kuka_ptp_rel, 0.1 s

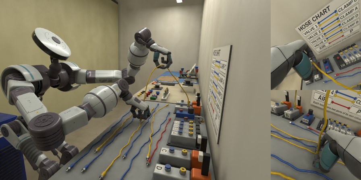R joints 110 31 -71 112 48 -84 81, 756 60 19, -1 26 -97, 100 -2 -2, 0, tips 23 43 133, 27 70 135, 9 55 80. L joints 122 31 -44 93 46 -105 42, 865 172 331, 14 1 -99, -99 -8 -14, 0, tips 23 -50 134, 28 -64 136, 9 -56 79. Torso joints 280. Base. Camera 1027 -892 433, -30 93 -22, 95 32 1

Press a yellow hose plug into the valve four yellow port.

L: GRIP(0.5)
